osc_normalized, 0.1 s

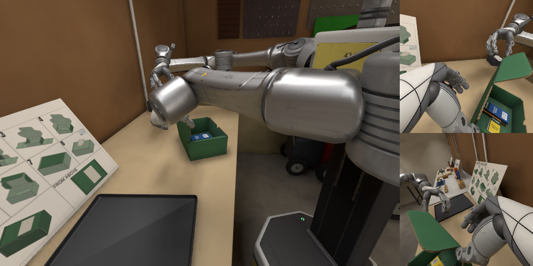R 629 -303 1088, -46 59 -66, 80 61 -2, 38, tips 14 24 134, 25 78 135, 6 77 135, -11 79 132. L 612 -54 1032, -48 -59 -65, -78 62 2, 74, tips 11 -6 134, 25 -96 135, 6 -97 135, -12 -98 131. Camera 636 527 1263, -14 -89 -43, -98 17 -4

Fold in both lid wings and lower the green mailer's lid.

[-0.015, 0.003, 0.003, 0.000, 0.000, 0.000, 0.27, 0.000, 0.000, 0.000, 0.000, 0.000, 0.000, 0.000, 0.000, 0.000, 0.000, 0.000, 0.000, 0.000, 0.000, 0.000, 0.000, 0.000, 0.000, -0.44, 0.000, 0.000, 0.000, 0.000, 0.000, 0.000, 0.000, 0.000, 0.000, 0.000, 0.000, 0.000]
